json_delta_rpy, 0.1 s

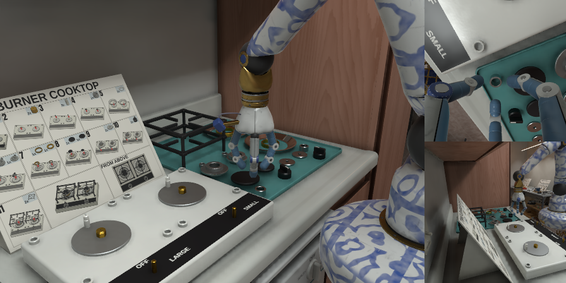R 427 25 87, 0 1 -100, 59 -81 -1, 39, tips 0 -28 147, 24 14 146, -24 14 146. Base. Camera -45 715 472, 61 -71 -36, -76 -65 -2

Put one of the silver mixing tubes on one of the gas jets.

{"arm": {"position": {"x": -1.6, "y": -5.4, "z": -11.5}}}
